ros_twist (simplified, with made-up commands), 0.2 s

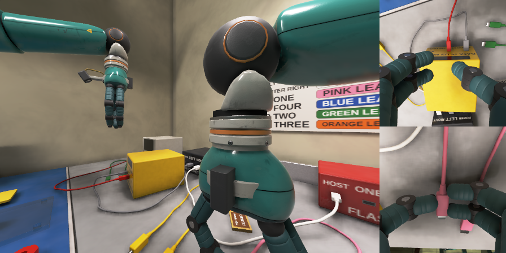R 309 90 20, 0 0 -100, -6 -100 0, 8, tips 0 -13 129, 12 12 130, -12 11 130. L 336 427 199, -5 -7 -100, 46 88 -9, 20, tips 0 19 145, 12 -18 146, -12 -18 146. Base. Head 36 0. Camera 172 53 187, 81 59 0, 59 -81 0

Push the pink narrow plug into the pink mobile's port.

right_twist: {linear: {x: -0.022, y: -0.011, z: 0.051}, angular: {x: 0.00, y: 0.00, z: -0.22}}
right_gripper: {position: 0.000}
right_thumb: {thumb_x: 0.000, thumb_y: 0.000, thumb_z: 0.000}
right_index: {index_x: 0.000, index_y: 0.000, index_z: 0.000}
right_middle: {middle_x: 0.000, middle_y: 0.000, middle_z: 0.000}
left_twist: {linear: {x: 0.000, y: 0.000, z: 0.000}, angular: {x: 0.00, y: 0.00, z: 0.00}}
left_gripper: {position: 0.020}
left_thumb: {thumb_x: 0.000, thumb_y: 0.000, thumb_z: 0.000}
left_index: {index_x: 0.000, index_y: 0.000, index_z: 0.000}
left_middle: {middle_x: 0.000, middle_y: 0.000, middle_z: 0.000}
cmd_vel: {linear: {x: 0.000, y: 0.000}, angular: {z: 0.00}}
head: {pan: 0.00, tilt: 0.00}
